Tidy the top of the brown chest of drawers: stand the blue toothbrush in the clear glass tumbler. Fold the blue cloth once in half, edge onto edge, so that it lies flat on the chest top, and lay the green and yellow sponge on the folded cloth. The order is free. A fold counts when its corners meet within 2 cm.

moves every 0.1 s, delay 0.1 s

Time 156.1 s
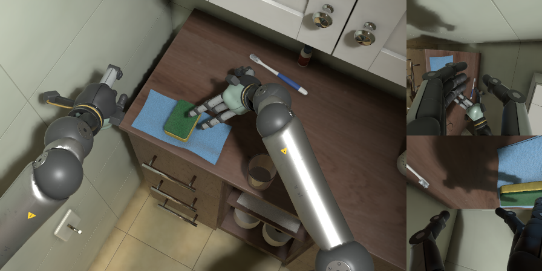C568 R518763387466576555432520430080t500446645i523602629m500543645r477602629e563716273 L456719364515563576530423557028t500524645i523478647m500478646r477478646e399701257

R522505515501510499500t500509500m500489486
R523507515499509499500t500509496m500490489
R524507515498509500500t500509494m500497494
R524506515496509501500t500509491m500497498
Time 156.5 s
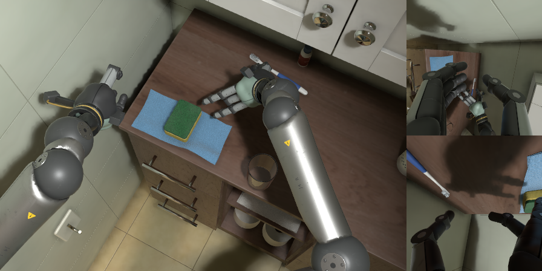C568 R529766394475577558423520440057t500456643i523602629m500530631r477602629e561716276 L456719364515563576530423557028t500524645i523478647m500478646r477478646e399701257

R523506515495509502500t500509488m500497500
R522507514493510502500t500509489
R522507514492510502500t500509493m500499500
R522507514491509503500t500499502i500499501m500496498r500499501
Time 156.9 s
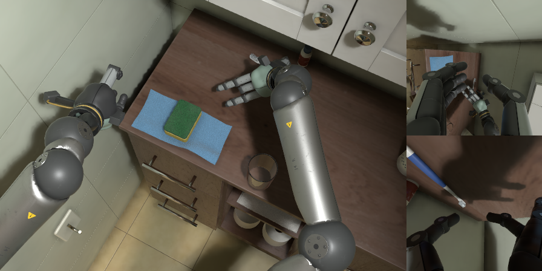C568 R539770401480582553414511450043t500468630i523602629m500528631r477602629e554716284 L456719363515563576530423557028t500524645i523478647m500478646r477478646e399701257

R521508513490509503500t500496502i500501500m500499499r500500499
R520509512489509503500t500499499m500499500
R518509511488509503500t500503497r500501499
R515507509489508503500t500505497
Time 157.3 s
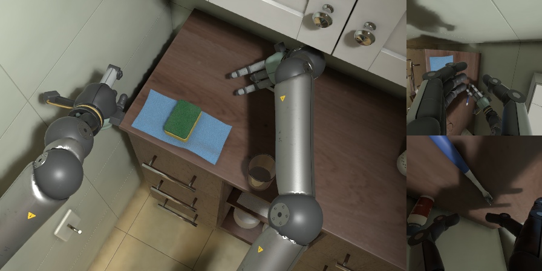C568 R548774407481589541408499461042t500467630i523602630m500527630r477602629e539721299 L456719363515563576530423557028t500524645i523478647m500478646r477478646e399701257

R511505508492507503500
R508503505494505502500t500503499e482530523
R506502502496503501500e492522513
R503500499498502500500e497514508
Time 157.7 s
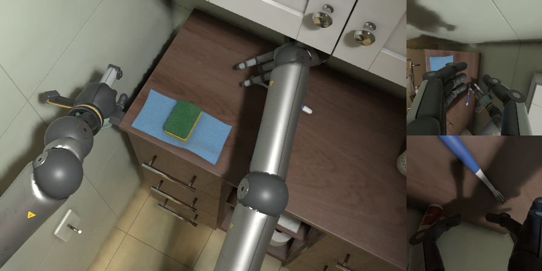C568 R552776409481593532406492468039t500470629i523602630m500527631r477603629e531731309 L456719364515563576530423557028t500524645i523478647m500478646r477478646e399700257

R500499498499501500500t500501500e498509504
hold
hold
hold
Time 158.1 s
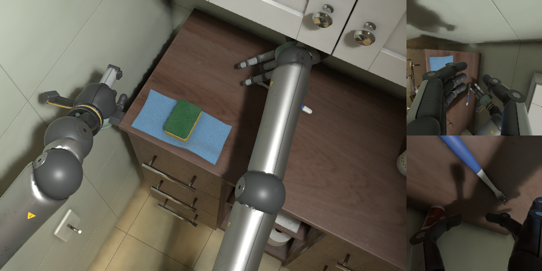C568 R552776410482593532405492469038t500471629i523602630m500527631r477603629e530733310 L456719364515563576530423557028t500524645i523478647m500478646r477478646e399701257

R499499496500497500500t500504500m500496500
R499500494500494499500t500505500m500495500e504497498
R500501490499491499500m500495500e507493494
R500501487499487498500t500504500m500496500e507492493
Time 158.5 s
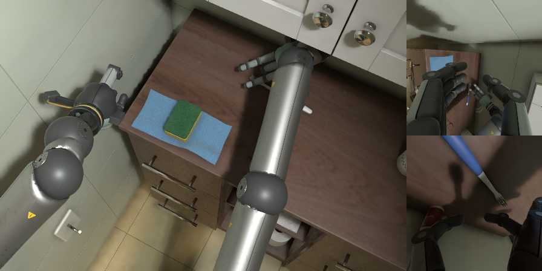C568 R552777408480594529408493461030t500475629i523602630m500523631r477603629e532730308 L456719364515563576530423557028t500524645i523478647m500478646r477478646e399700257

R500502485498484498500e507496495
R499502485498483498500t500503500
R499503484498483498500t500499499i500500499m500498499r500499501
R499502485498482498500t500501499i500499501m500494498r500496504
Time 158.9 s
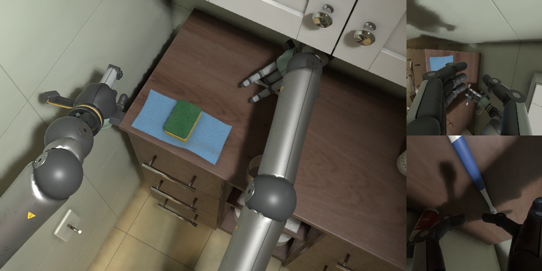C568 R552778402477595521420494440025t500477629i523601630m500520630r477603629e535727305 L456719364515563576530423557028t500524645i523478647m500478646r477478646e399700257

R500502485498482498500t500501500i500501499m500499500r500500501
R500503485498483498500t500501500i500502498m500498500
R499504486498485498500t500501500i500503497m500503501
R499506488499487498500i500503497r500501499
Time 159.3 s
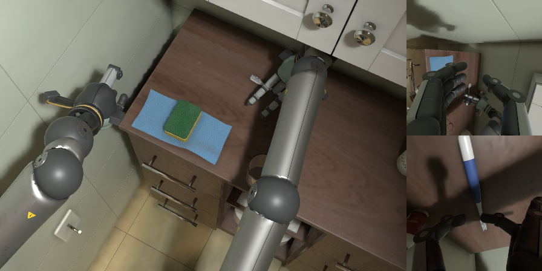C568 R552780396476596512438494422023t500478629i523600632m500518630r477601630e536726304 L456719364515563576530423557028t500524645i523478647m500478646r477478646e399700257

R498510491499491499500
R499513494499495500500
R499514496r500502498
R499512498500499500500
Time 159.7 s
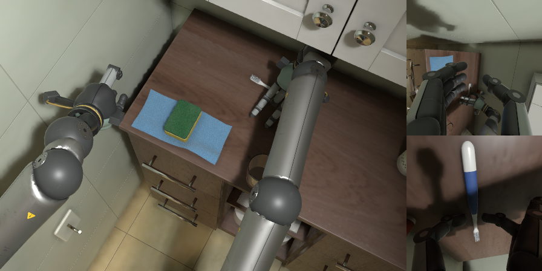C568 R552786394476597508446494416024t500478628i523600632m500520630r477601631e536726303 L456719364515563576530423557028t500524645i523478647m500478646r477478646e399700257

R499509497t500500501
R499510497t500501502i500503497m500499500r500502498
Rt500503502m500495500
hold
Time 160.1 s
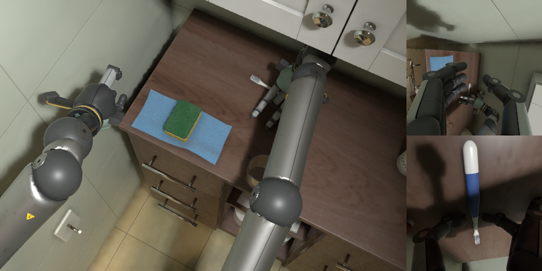C568 R552786394477597509446495416023t500479627i523600631m500519630r477601631e537726303 L456719363515563576530423557028t500524645i523478647m500478646r477478646e399701257

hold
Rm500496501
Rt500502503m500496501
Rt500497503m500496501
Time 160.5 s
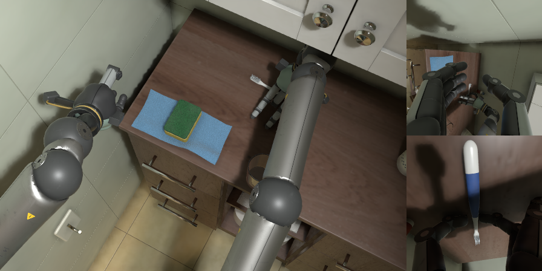C568 R552786394477597509446495416015t500481626i523600631m500514630r477601631e537726304 L456719363515563576530423557028t500524645i523478647m500478646r477478646e399701257

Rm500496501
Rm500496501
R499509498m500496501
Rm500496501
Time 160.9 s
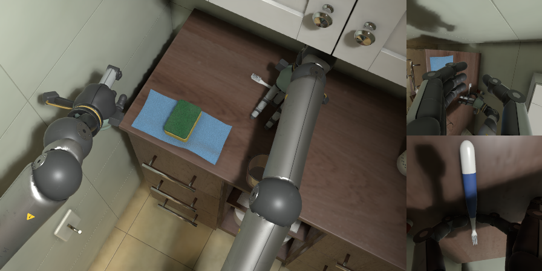C568 R552786394477597509446495416012t500480626i523600631m500509630r477601631e536726304 L456719363515563576530423557028t500524645i523478647m500478646r477478646e399701257

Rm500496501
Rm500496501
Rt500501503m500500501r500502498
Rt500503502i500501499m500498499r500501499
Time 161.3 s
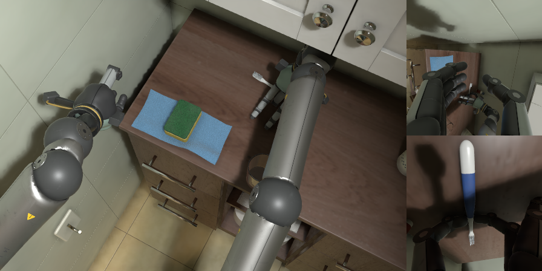C568 R552786394477597509446495416008t500480626i523600631m500506629r477600631e536726304 L456719363515563576530423557028t500524645i523478647m500478646r477478646e399701257

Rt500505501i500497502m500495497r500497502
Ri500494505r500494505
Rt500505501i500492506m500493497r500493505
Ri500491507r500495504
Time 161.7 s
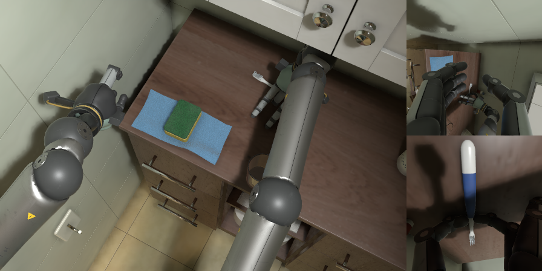C568 R552786394477597508446494416006t500482626i523599633m500506629r477594637e536726304 L456719363515563576530423557028t500524645i523478647m500478646r477478646e399701257

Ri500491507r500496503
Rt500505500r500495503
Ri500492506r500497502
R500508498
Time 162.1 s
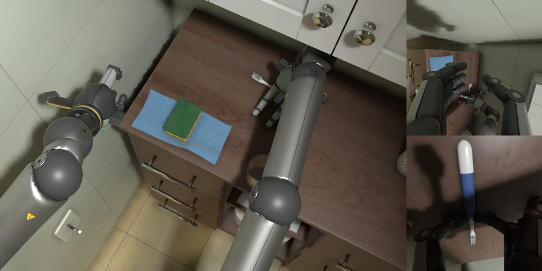C568 R552786394476597508446493416006t500482627i523597634m500505629r477588640e536727304 L456719363515563576530423557028t500524645i523478647m500478646r477478646e399701257

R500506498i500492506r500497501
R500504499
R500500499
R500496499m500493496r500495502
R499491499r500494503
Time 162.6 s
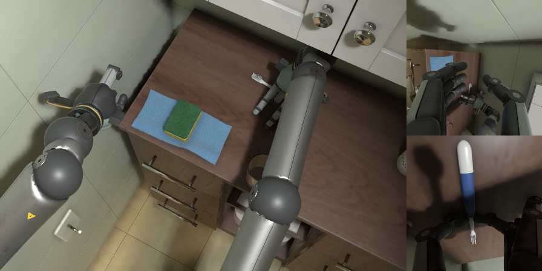C568 R552786394476597507446493416005t500483628i523595636m500506630r477585642e536726304 L456719364515563576530423557028t500524645i523478647m500478646r477478646e399701257

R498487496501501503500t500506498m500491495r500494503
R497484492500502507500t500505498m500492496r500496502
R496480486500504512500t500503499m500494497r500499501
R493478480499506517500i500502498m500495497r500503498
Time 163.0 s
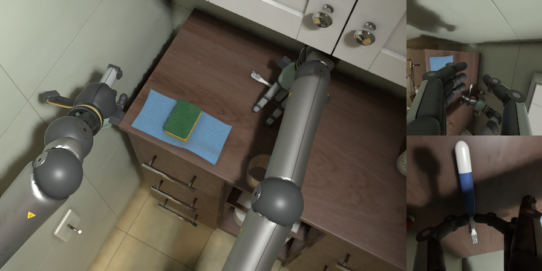C568 R551780392469595507445489417005t500483628i523589640m500506631r477579645e540724301 L456719364515563576530423557028t500524645i523478647m500478646r477478646e399700257

R490473473499508521500i500504497r500506497
R488469467500509524500r500506497
R487467465502509523500m500494497
R487467466504509521500t500504498i500503498m500493496r500499500
